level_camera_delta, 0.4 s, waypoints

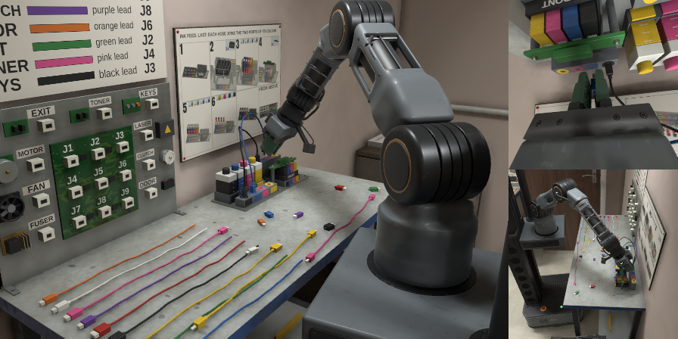R 40 352 1247, -45 83 33, -59 0 -81, 11. Base. Camera 1301, 0 32 95, 100 0 0

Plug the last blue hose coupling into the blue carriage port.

R499506499500501500489
